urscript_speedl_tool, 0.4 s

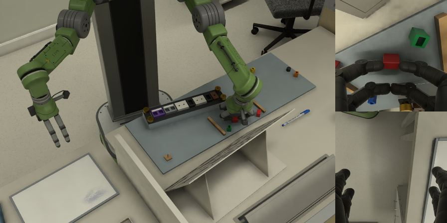R -421 1037 868, 0 100 0, 60 0 -80, 126, tips 18 -74 147, 18 74 147, -18 74 147, -18 -74 147. L 235 1102 980, -4 94 34, -99 0 -10, 19, tips 18 17 131, 18 -18 130, -18 -8 126, -18 7 126. Base. Camera 1129, -1 74 67, 100 2 0

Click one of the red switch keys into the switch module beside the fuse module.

speedl(in_tool([0.000, 0.001, 0.000, 0.00, 0.00, 0.00]), a=5) # right
rq_move(0) # right
set_thumb([0.000, 0.000, 0.000]) # right
set_index([0.000, 0.000, 0.000]) # right
set_middle([0.000, 0.000, 0.000]) # right
set_ring([0.000, 0.000, 0.000]) # right
speedl(in_tool([-0.069, 0.019, -0.079, 0.17, 0.13, 0.80]), a=5) # left
rq_move(248) # left
set_thumb([0.000, 0.000, 0.000]) # left
set_index([0.000, 0.000, 0.000]) # left
set_middle([0.000, 0.000, 0.000]) # left
set_ring([0.000, 0.000, 0.000]) # left
set_base([0.000, 0.000, 0.000])
